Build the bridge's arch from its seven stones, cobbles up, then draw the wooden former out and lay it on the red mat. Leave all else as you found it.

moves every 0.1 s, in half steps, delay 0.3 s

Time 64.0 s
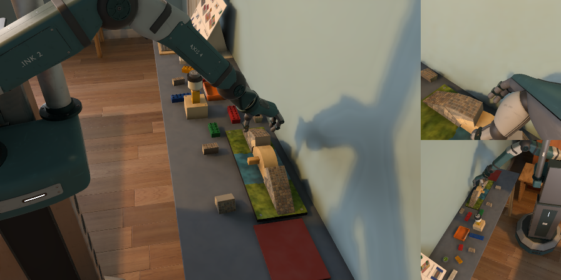C538 R543655462495597525598500518067t516506625i521588626m504588625e462546408

R447506416492498500500
R449514417490498499500
R453524418490498499500
R454534419490498499500
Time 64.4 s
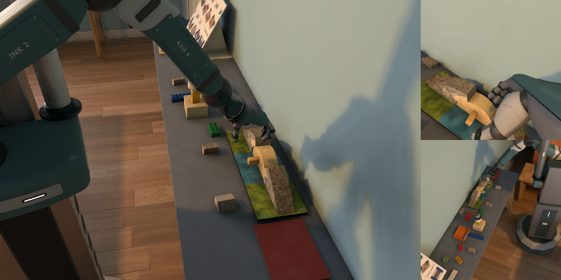C538 R534655447497598521598499519067t516506625i521588626m504588625e459537403

R455546423490498499500
R458556428490496499500
R466564438490496499500
R476568454490494499500
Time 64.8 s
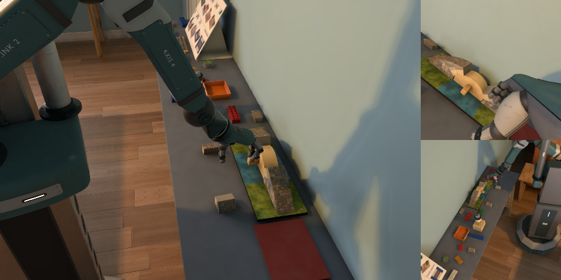C538 R524660430498599514598499521067t516506625i521588626m504588625e458532397

R486568469
R493562481496498499500
R494554490
R497544495
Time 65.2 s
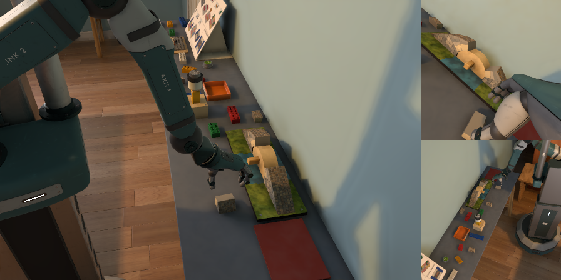C538 R518673419498600507597500524067t516506625i521588626m504588625e463537394

R501532498
R500520500
R500512500
hold
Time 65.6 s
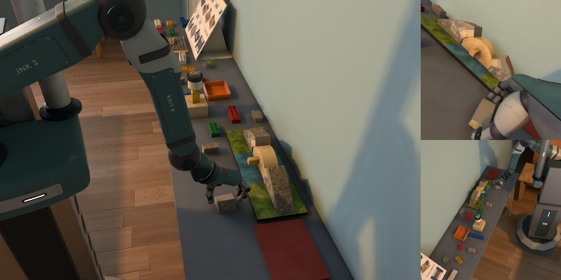C538 R517684417498600506597500525067t516506625i521588626m504588625e467546395

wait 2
Rt500503500i500497500m500495500
hold
Rm500495500
Rt499503500i500497500m500495500
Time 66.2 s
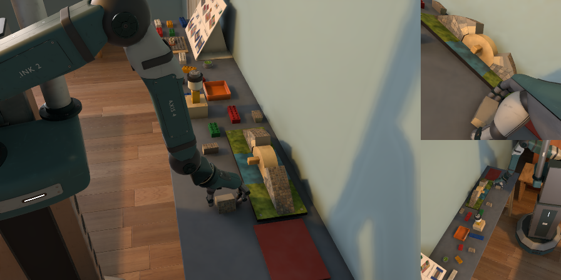C538 R517686417499600506597500525067t516506625i521588626m504588625e468549395

Rt499503500m500495500
Ri500497500m500495500
Rt500503500i500496500m500495500
Rt500503500i500496500m500495500
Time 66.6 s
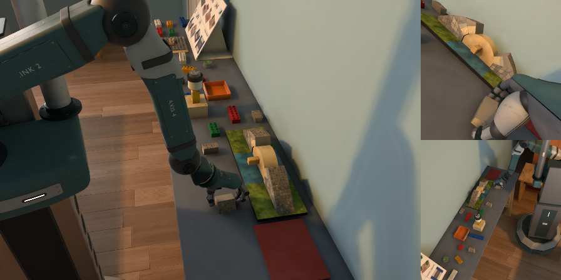C538 R517686417499600506597500525060t516509625i521585626m504582625e468549395

Rt500504500i500495500m500500499
Rt500504500i500494500m500501500
Rt500499500i500494500
Ri500493499
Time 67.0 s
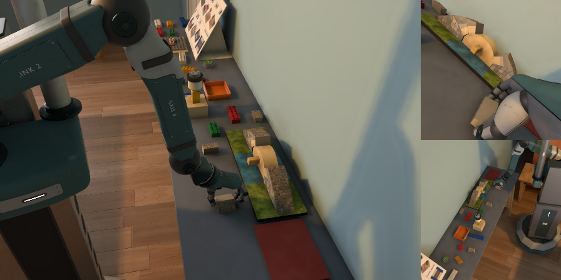C538 R517686417499600506597500525051t515512625i521580626m504576626e468549395

Rt500507499i500495499m500497499
Rt501517497i500492498m500495498
Rt502524496i500489498m500493499
Rt502521496m500495499
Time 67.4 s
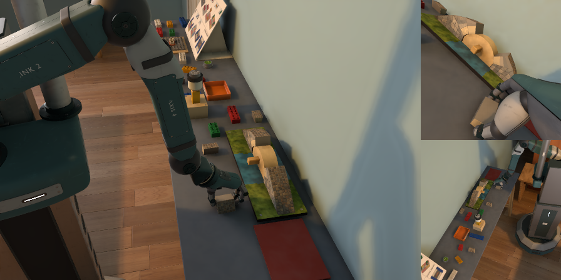C538 R517686417499600506597500525049t515512625i521575626m504577626e468549395

Rt502521496i499486497m500493498
R500494500m500493498
R500486500i499485497
R500470500
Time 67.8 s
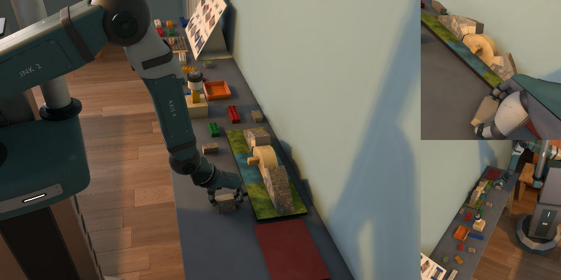C538 R517686417499600506597500525045t515516624i521575626m504576625e468549395

R500452500
R501440498
R502434499
R502432499
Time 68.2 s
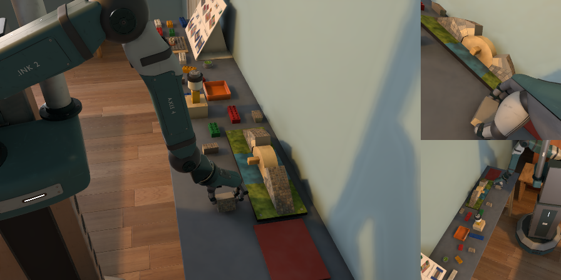C538 R517683417499600506597500525045t515516624i521575625m504575625e467546395

R506432502
R506436502
R508444502
R508458500
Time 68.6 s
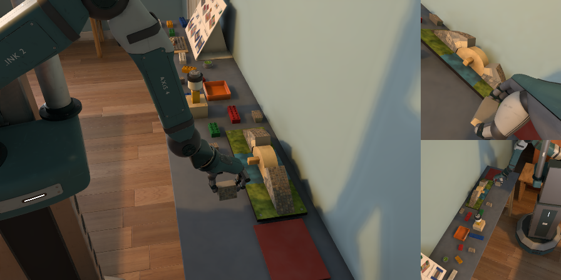C538 R518670417499600506597499524045t515516624i521575625m504575625e462536393

R506472500
R502484501
hold
hold
